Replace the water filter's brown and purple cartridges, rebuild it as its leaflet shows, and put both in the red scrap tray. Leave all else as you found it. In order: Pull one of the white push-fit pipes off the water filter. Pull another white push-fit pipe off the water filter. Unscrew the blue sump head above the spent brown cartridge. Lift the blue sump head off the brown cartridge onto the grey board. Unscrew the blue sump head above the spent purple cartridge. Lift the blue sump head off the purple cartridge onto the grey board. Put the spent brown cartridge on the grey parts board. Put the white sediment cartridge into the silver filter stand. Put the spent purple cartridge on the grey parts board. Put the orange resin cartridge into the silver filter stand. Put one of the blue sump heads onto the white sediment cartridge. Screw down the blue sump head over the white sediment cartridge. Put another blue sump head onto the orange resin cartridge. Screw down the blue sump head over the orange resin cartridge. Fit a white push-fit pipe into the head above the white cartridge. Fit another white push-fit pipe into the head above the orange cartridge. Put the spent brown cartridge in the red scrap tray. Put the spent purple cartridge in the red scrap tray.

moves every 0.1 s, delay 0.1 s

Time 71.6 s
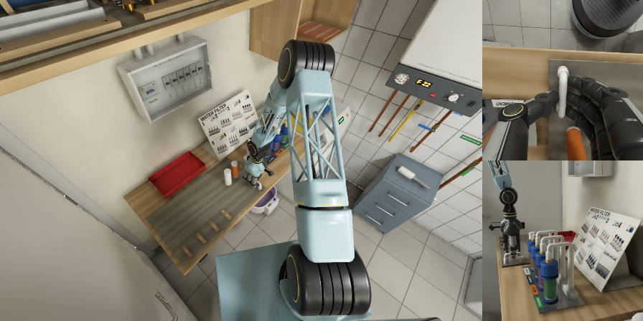C552 R520747411499600498430498428007t500484675i530514677m500514677r470514677e540569380

Rt500499500i500501500m500501500r500501500
hold
Rt500500499i500501500m500501500r500501500
Rt500499500m500501500r500501500
Rt500495500i500505500m500505500r500506500
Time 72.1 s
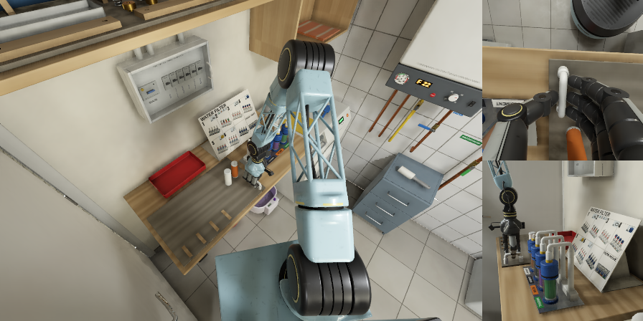C552 R520747411499600498430498428011t500482675i530516678m500516678r470516678e540569380

Rt500489500i500509500m500509500r500509500
Rt500488500i500511500m500511500r500511500
Rt500492500
hold
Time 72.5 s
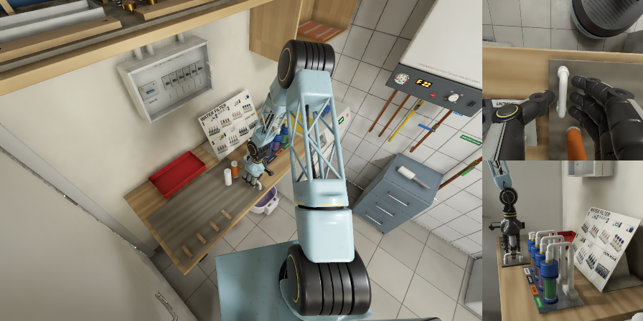C552 R520747411499600498430498428030t500472675i530525678m500525678r470526678e540569380

Rm500502500
R500494500
R500484500
R501470502
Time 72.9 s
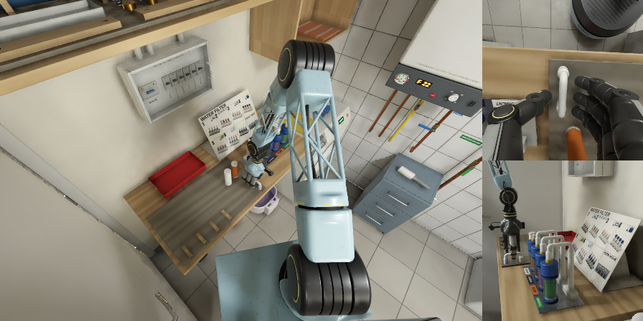C552 R520746411499600498430498428035t500470675i530528678m500528678r470528678e540566379

R503458504
R504448511
R507443517e525465475
R509442525e525469476
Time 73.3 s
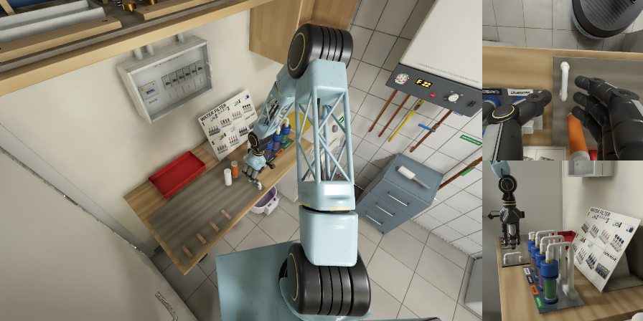C552 R520731413499600498430498428035t500470675i530528678m500528678r470528678e545557373

R511443530e524475478
R514449538e523484484
R518458545
R521469553500500500500
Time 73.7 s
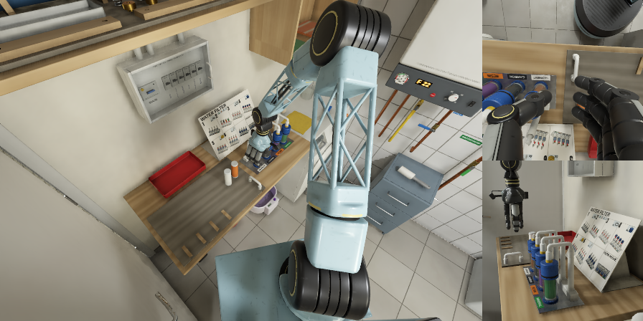C552 R525708424499600498430498428035t500470675i530528678m500528678r470528678e554546364

R522478558
R522486561
R524494561501500500500
R524499562
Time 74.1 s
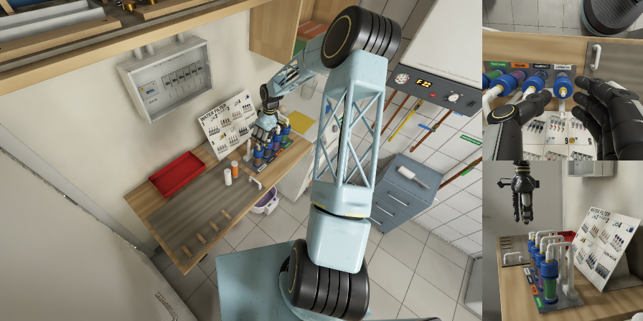C552 R533698446499600498430498428035t500470675i530528678m500528678r470528678e562551367

R524502562502500499500
R523502560
R522503557
R519503548
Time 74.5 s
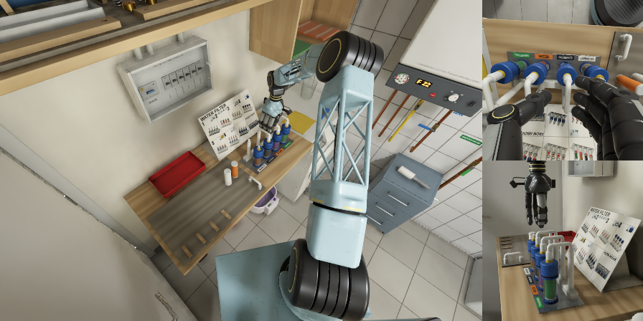C552 R543697471499600498431498428035t500470675i530528678m500528678r470528678e565566377

R514503536
R508501521502500499500
R503500509
hold
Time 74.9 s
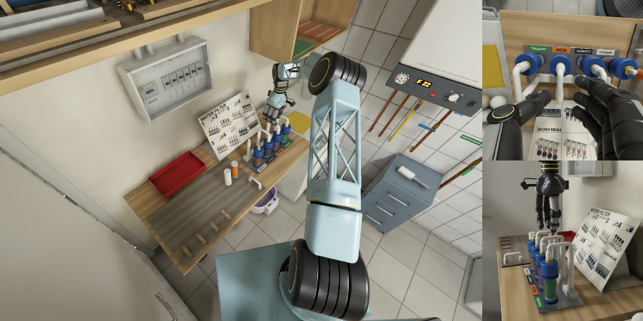C552 R549698486500600499431499428035t500470675i530528678m500528678r470528678e565580383

hold
R499513501
R500525502
R500529501
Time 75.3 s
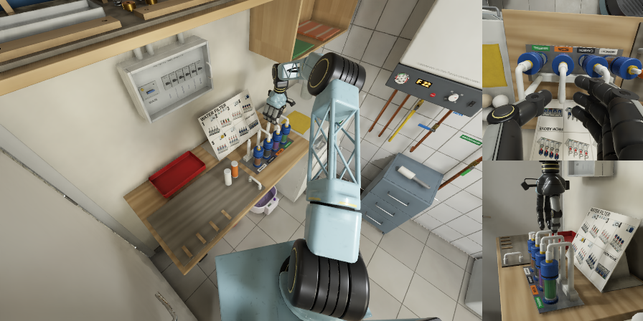C552 R549699487500600500431500428035t500470675i530528678m500528678r470528678e564581384

R500522501
R500511500
hold
hold
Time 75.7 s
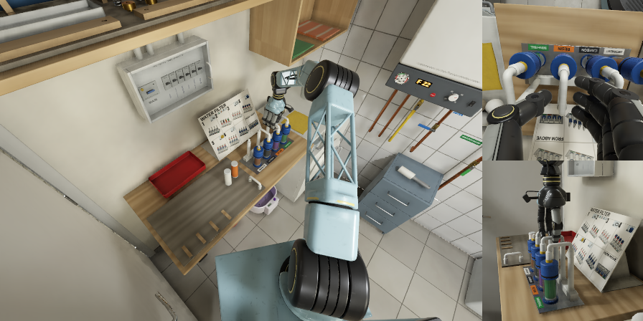C552 R549709487500600500431500428035t500470675i530528678m500528678r470528678e564586386

hold
hold
Rt500502500i500497500m500497500r500497500
Rt500504500i500495500m500495500r500496500
Rr500496500
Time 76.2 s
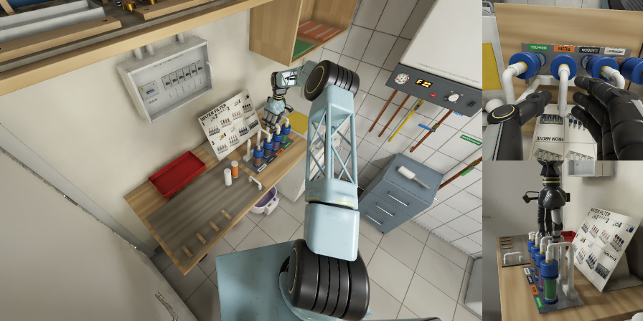C552 R550709487500600500431500428033t500470675i530527678m500527678r470527678e564586386

Rt500504500i500495500m500495500r500496500
Rt500504500i500495500m500495500r500496500
Ri500495500m500495500r500496500
Rt500504500i500495500m500495500r500496500
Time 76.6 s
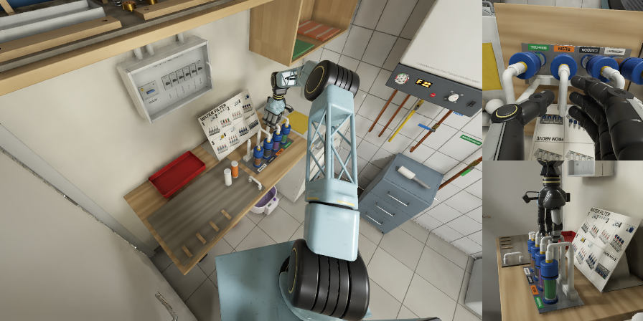C552 R550709487500600500431500428022t500475675i530521678m500521678r470522678e564586386

Rt500503501i500495500m500495500r500496500
Rt500503501i500495500m500495500r500496500
Rt500504500i500495500m500495500r500496500
Rt500505500i500500499m500499500r500496500
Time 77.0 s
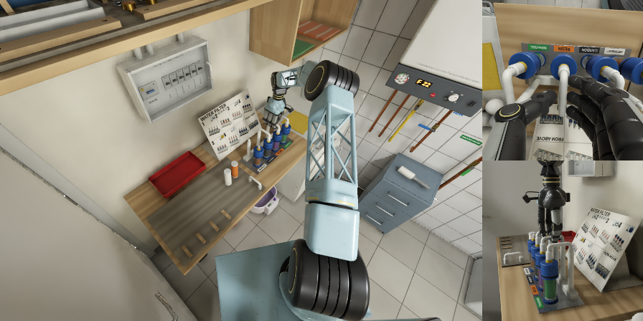C552 R549709487500600500430500428014t500478676i530516678m500516678r470517678e564586386

Rt500505500i500501500m500501500r500496500
Rt500505500r500495500
Rt500503499i500497499m500496499r500498499
Rt500510495i500493497m500492497r500494497
Rt500517492i500489496m500488496r500490496
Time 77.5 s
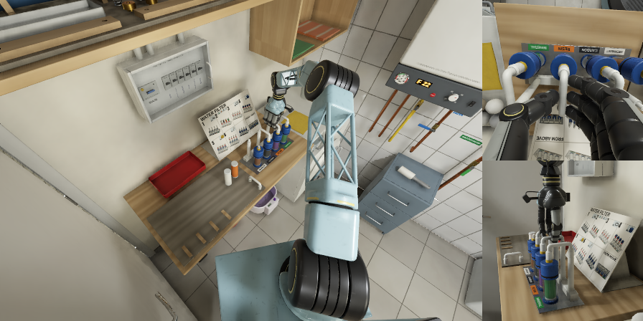C552 R549709487500600500431500428010t500483676i530516678m500516678r470515679e564586386

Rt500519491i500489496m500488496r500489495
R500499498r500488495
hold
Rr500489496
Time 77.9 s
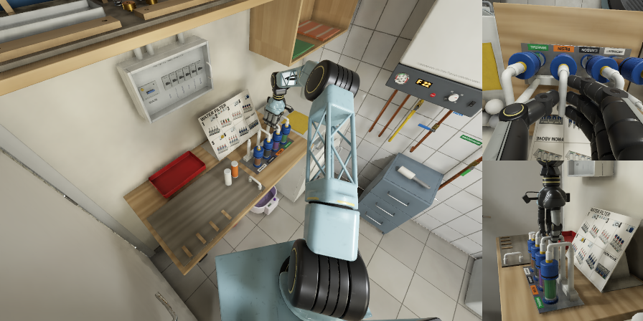C552 R549709487500600500431500428007t500484675i530514677m500514678r470514677e564586386

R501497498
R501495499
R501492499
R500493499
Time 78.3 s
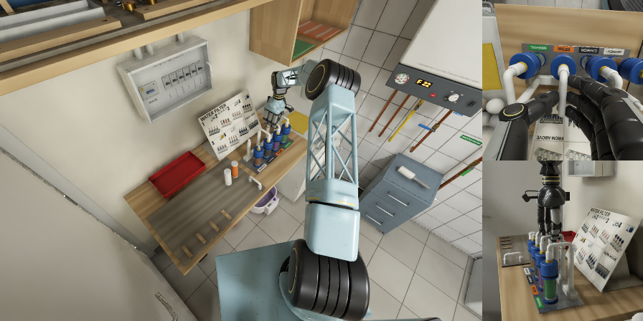C552 R549708487500600500431500428000t500487674i530513677m500510677r470513677e564585385

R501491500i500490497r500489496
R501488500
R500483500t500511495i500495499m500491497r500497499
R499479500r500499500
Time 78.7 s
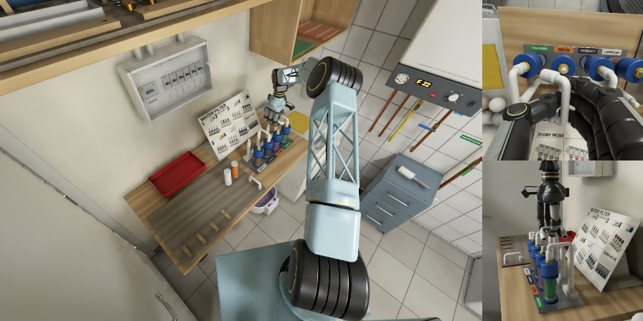C552 R550704486500600500431500428000t500493672i530505675m500511677r470504674e564583385

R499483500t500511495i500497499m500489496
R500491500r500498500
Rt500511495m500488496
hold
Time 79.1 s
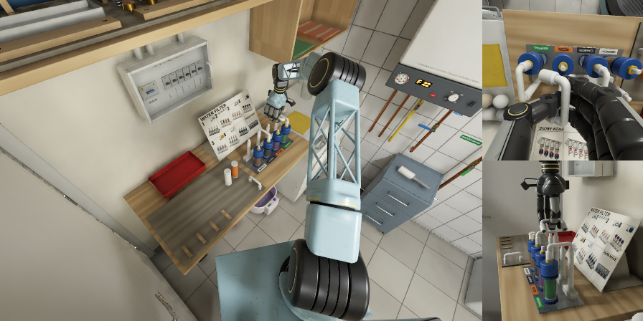C552 R550698487500600500431500428000t500494672i530503674m500511677r470504674e564580383

Rr500497500
R498498499t500512494i500498499r500497499
R492487494m500487495
R484476487i500497499
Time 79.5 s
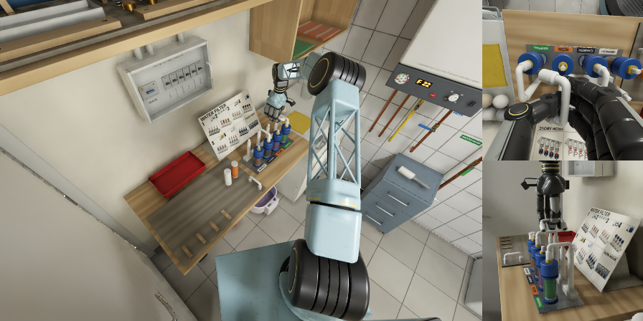C552 R549697486500600500430500428000t500494672i530503674m500511678r470502674e564578382

R472476477
R463487469
R458496466
R458499465
